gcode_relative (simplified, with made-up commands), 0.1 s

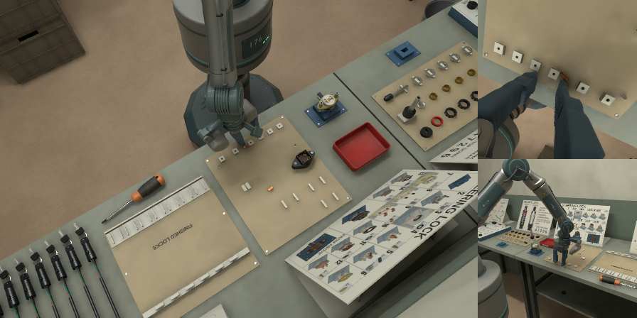R 405 -335 13, 1 15 -99, -13 -98 -15, 36. Camera 792 -682 964, -33 28 -90, 72 69 -5

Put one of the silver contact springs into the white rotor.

G91 G1 X2.9 Y-0.4 Z1.0
